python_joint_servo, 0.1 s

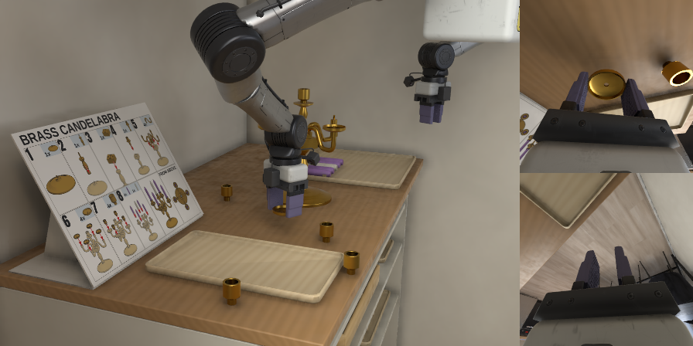R joints 68 66 -109 131 56 -68 78, 315 -290 1049, 0 0 -100, -8 -100 0, 28. L joints 48 57 -103 112 44 -58 -24, 310 290 915, 1 0 -100, -100 10 -1, 54. Torso joints 578. Base. Camera -547 1145 1321, 71 -65 -26, -67 -74 1
right.servo_j([1.193, 1.152, -1.905, 2.278, 0.973, -1.182, 1.354])
right.gripper.move(0.028)
left.servo_j([0.841, 1.002, -1.806, 1.960, 0.771, -1.008, -0.416])
left.gripper.move(0.054)
torso.move(0.578)
base.move(0.000, 0.000, 0.000)

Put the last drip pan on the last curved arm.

left.servo_j([0.970, 1.050, -1.833, 2.141, 0.832, -1.129, -0.537])
left.gripper.move(0.044)
